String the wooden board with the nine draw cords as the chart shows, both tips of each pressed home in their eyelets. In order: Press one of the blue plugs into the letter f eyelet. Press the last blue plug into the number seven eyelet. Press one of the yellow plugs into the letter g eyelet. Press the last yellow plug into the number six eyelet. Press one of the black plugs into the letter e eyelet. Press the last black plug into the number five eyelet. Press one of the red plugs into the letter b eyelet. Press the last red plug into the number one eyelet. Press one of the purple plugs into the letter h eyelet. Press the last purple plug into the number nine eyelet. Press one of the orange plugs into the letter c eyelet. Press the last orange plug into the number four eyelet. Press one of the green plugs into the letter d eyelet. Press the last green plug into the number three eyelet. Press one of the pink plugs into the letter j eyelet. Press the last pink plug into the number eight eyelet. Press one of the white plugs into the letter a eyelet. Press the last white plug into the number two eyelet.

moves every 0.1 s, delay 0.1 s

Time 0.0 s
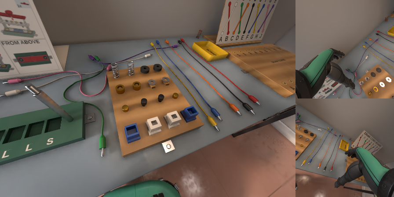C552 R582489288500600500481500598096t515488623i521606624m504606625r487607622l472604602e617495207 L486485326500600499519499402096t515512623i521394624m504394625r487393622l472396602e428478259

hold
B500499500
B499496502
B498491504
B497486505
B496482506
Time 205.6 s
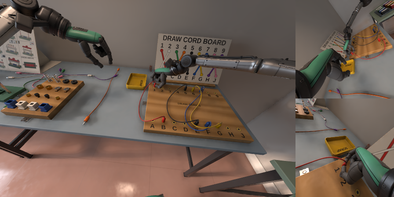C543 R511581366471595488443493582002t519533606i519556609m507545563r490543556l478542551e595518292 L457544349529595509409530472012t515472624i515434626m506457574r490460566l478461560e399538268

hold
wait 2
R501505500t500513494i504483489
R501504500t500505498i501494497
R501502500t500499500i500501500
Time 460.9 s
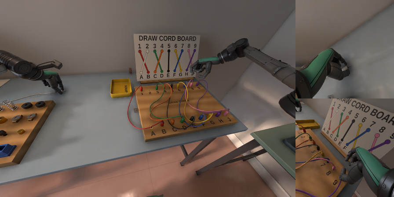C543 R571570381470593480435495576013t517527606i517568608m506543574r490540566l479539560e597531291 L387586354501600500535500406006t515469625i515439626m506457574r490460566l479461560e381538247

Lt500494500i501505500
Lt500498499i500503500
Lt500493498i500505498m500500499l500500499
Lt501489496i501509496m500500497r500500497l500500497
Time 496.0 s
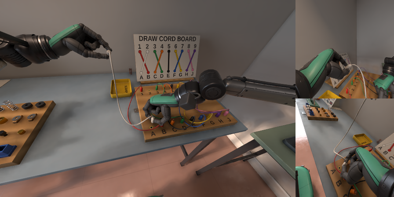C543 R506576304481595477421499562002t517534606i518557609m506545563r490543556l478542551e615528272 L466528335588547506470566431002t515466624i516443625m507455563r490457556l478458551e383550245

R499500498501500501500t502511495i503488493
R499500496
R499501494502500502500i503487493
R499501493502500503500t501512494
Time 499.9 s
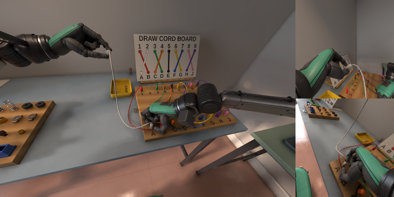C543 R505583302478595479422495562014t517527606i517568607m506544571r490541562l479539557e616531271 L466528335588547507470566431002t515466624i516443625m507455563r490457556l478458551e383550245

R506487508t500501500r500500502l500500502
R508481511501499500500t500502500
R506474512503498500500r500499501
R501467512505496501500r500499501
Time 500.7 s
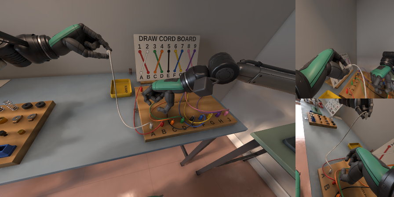C543 R505562311478597491416486552014t517526607i517567608m506544574r490540566l478539559e615525272 L466528335588547506470566431002t515466624i516443625m507455563r490457556l478458551e383550245

R474456506521486501500
R474456506521486502500
R475456507520485502500e483485514
R475457507520485502500e482484514
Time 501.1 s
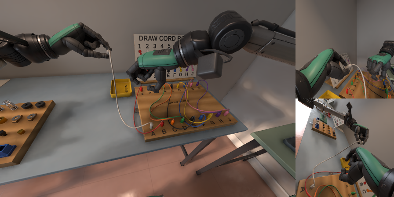C543 R494542314476596517408472526014t517526607i517567608m506544574r490540566l478539559e608519279 L466527335588547507470566431002t515466624i516443625m507455563r490457556l478458551e383550245

R475457506521486502500e482485513
R476459506520486502500e482486512
R478465508518488501500e482489512
R481475510514490501500
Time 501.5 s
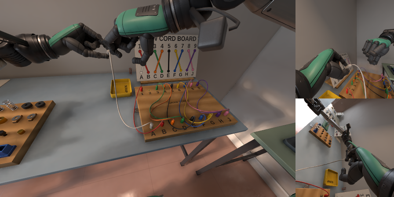C543 R483524318467586538406467496014t517526607i517567608m506544574r490540566l478539559e600512285 L466528335588547507470566431002t515466624i516443625m507455563r490457556l478458551e383550245

R485490513509494501500
R488501516505497501500
R490510518
R490513518501499501500
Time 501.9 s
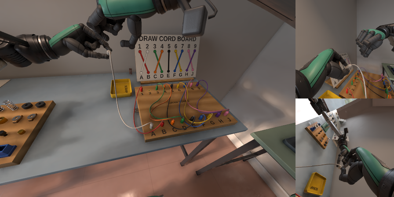C543 R476517324462580547407468481014t517526607i517567608m506544574r490540566l478539559e594511290 L466528335588547506470566431002t515466624i516443625m507455563r490457556l478458551e383550245

R492512514
R495509510
R498504505
hold
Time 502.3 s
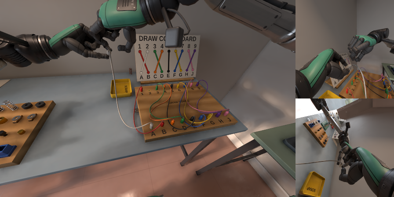C543 R472522331461579548408467480014t517526607i517567608m506544574r490540566l478539559e591514293 L466528335588547507470566431002t515466624i516443625m507455563r490457556l478458551e383550245

R500500500
hold
hold
hold
R498501500501501500500
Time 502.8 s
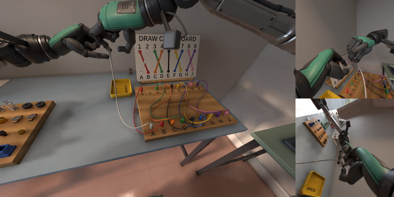C543 R472523331461579548408467480014t517526607i517567608m506544574r490540566l478539559e590514293 L466528335588547507470566431002t515466624i516443625m507455563r490457556l478458551e383550245

R495504502501502501500
R491507504501503503500
R490509505501504504500
R492508505500505507500e499499500
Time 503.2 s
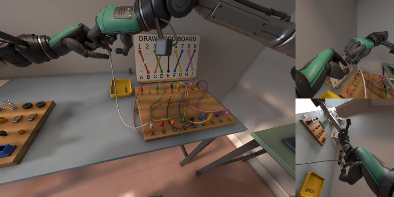C543 R469525333461577550408465483014t517526607i517567608m506544574r490540566l478539559e589514294 L466528335588547506470566431002t515466624i516443625m507455563r490457556l478458551e383550245

R495506504498506509500
R498504503497506508500
R499503502498505506500
R499502501
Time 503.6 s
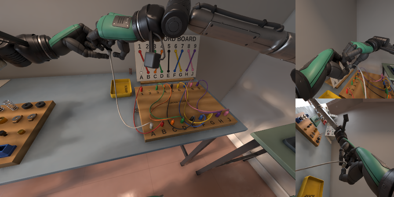C543 R467527334457574551411454492014t517526607i517567608m506544574r490540566l478539559e590515293 L466528335588547506470566431002t515466624i516443625m507455563r490457556l478458551e383550245

hold
R500500500500500500500
R500499500t500503500i500497500
Rt501505500i501495500
Ri501494500
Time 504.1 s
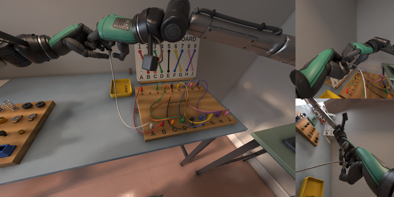C543 R467528335456574551412453493012t517528607i517565608m506544574r490540566l478539559e590515293 L466528335588547507470566431002t515466624i516443625m507455563r490457556l478458551e383550245

Ri500494500
Rt500502500i500494500
Rt500502500i501494500
Rt500500499i501494500
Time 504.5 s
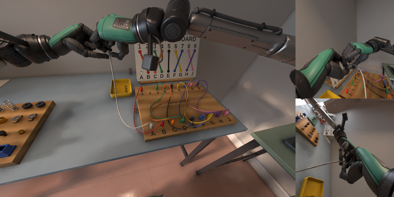C543 R467528335456574551412453493004t518532607i518558609m506544574r490540566l478539559e590515293 L466528335588547506470566431002t515466624i516443625m507455563r490457556l478458551e383550245

Rt500500499i500498499
Rt501505497i501496496m500500498r500500498l501500499
Rt501509496i502493494m500500497r500500497l501500497
Rt501509496i502492495m500500497r500500497
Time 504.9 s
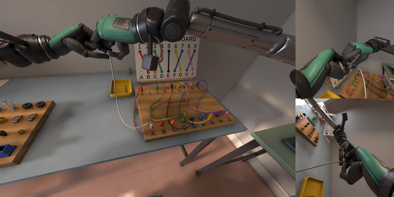C543 R467528335456574551412453493002t518533606i519556608m506544573r490540565l479539559e590515293 L466528335588547506470566431002t515466624i516443625m507455563r490457556l478458551e383550245

Rt500509496i501490495m500500497r500500497l501500497
Rm500500497r500500497
Rm500500497r500500497l500500498
Rm500500497r500500497l500500498
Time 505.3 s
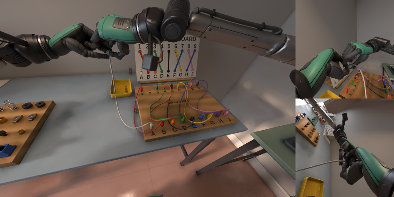C543 R467528335456574551412453493002t518534606i518557609m506544568r490540560l479539555e590515293 L466528335588547507470566431002t515466624i516444625m507455563r490457556l478458551e383550245

Lt500491497i501507497
Rm500500497r500501498l500501498 Lt500497499i500502499
Lt500501500i500499500
Lt500501500i500499500
Ri502489494m500501498r499501499l500501499 Lt501502500i500498500
Lt501502500i500498500
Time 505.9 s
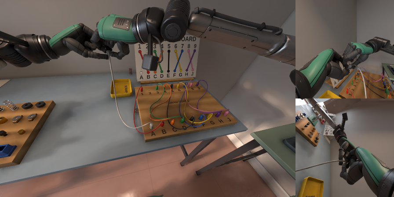C543 R467528335456574551412453493002t518534606i518557609m506544564r490541558l479540552e590515293 L466528335588547506470566431004t515468624i516442625m507455563r490457556l478458551e383550245

Lt500505500i499493500m500500502r500501501l500501501
Rr500501499l500501499 Lm500499504r500501502l500500503
Lt500502500m500501505r500502506l500501503
Lm499502507r500501504l501502505
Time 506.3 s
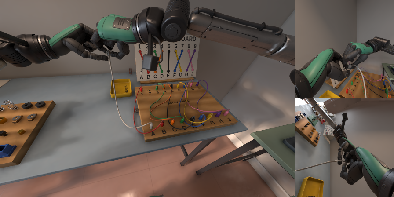C543 R467528335456574551412453493002t518534606i518556609m506545563r490542556l478542551e590515293 L466528335588547506470566431012t515472624i515435625m507454566r490458557l478459553e383550245

Lr500501507l501502504
Lm500501504r500501505l500500503
Lm500500502r500501503l500500502
L500500500m500500502r500500501
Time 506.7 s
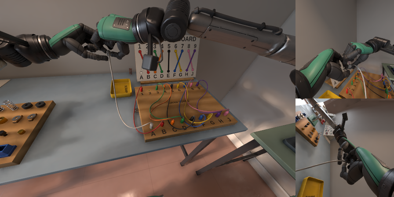C543 R467528335456574551412453493002t518534606i518556609m506545563r490542556l478542551e590515293 L466528335588547506470566431011t515472624i515434625m506457573r490460565l478460558e383550245

L499501502r500500501l501500501
L497505507l501500501
L493508512
L489509515
L485508515e504501506
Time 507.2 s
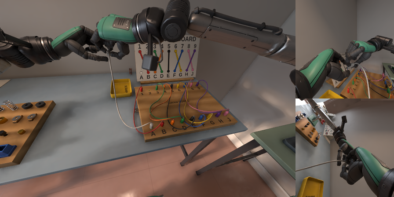C543 R467528335456574551412453493002t518534606i518556609m506545563r490542556l478542551e590515293 L464530338588547506470566431011t515472624i515434625m506457574r490460566l479461559e384551247

L484504511
L487499506
L493498502
L498499500
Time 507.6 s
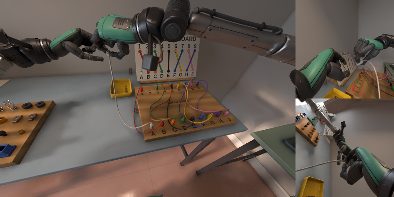C543 R467528335456574551412453493002t518534606i518556609m506545563r490542556l478542551e590515293 L458532343588547506470566431011t515472624i515434625m506457574r490460566l479461559e385552249

hold
hold
L494497500
R501500500499500500500 L489494499
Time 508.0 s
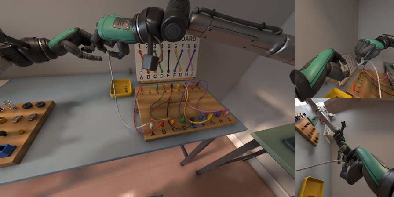C543 R467528335456574551412453493002t518534606i518556609m506545563r490542556l478542551e590515293 L457532343588547506470566431011t515472624i515434625m506457574r490460566l479461559e385552249

R504503502497501500500 L485492498500500502500
R508508505493503499500 L484492497501500505500
R514514510488506498500 L488497497502501510500
R520520515483508497500 L495503496503501513500
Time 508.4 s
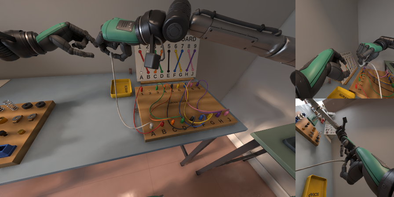C543 R469530336459578547412453499002t518534606i518556609m506545563r490542556l478542551e591516293 L451529343585551507467565432011t515472624i515434625m506457574r490460566l479461559e384549248

R525524519479510496500 L502507496504502516500
R527527521477510496500e505505498 L505509496504502518500
R528528521477511496500 L506510496504502518500
R528528521477511496500 L506511495505501518500
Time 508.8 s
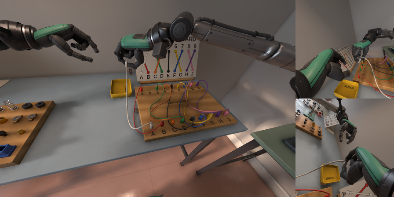C543 R480542344469592525411462526002t518534606i518556609m506545563r490542556l478542551e593518292 L451533341571570508449558436011t515472624i515434625m506457574r490460566l479461559e383545248

R528528521477511496500 L507511495505501518500
R528528521477511495500 L507511496504502518500
R527529521477511495500t501508497i502489493r500501500 L507511496504502518500
R526529520479510496500 L507511495504502518500
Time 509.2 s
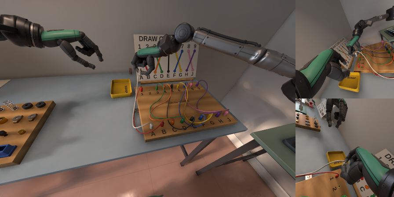C543 R493555352477597496416482550002t518534606i518556609m506545563r490542556l478542551e593522293 L453539339550586511433546442011t515472624i515434625m506457574r490460566l479461559e383540249

R522529517484507497500e493506505 L506510495504501517500
R518528515489505498500 L506509496504501515500
R512527512494503498500 L504506497503501511500
R508525508 L503504498502501507500
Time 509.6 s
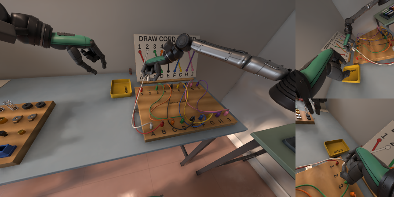C543 R502568359479595476421498561002t518534607i518556609m506545563r490543556l478542551e590526296 L455544338528595516423532445011t515472624i515434625m506457574r490460566l479461559e383536251

R506520506
R504513505
R502507502
hold
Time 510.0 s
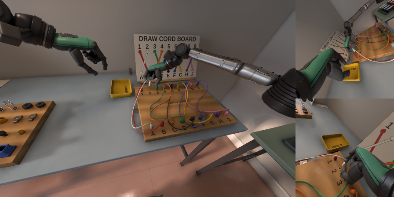C543 R504575362480595476421499561002t518534607i518556609m506545563r490543556l478542551e589530296 L455545338525595517421530446011t515472624i515434625m506457574r490460566l479461559e384536251

hold
hold
hold
R500500499500501501500t501509496i502488492
R499501497501501502500t501509495
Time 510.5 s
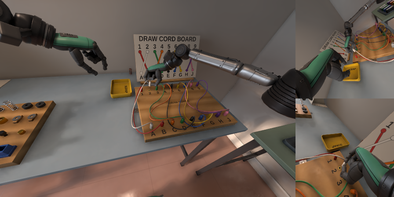C543 R504576362479595476421499561002t518534607i519556609m506545563r490543556l478542551e589530296 L455545338525595517421530446011t515472624i515434625m506457574r490460566l479461559e384536251

R499502496501500502500
R498502495501499502500t502510495i497488491
R499503497501500502500
R500503498
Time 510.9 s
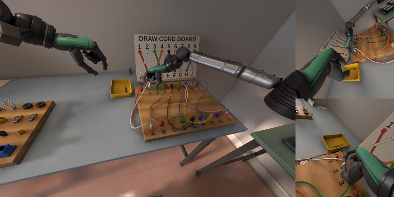C543 R503577360477595477421495561002t517534607i521556609m506545563r490543556l478542551e590531295 L455545338525595517421530446011t515472624i515434625m506457574r490460566l479461559e384536251

R500504499
R500504500t502510495i502488492
R500504500t501512494i502487493
R500504500
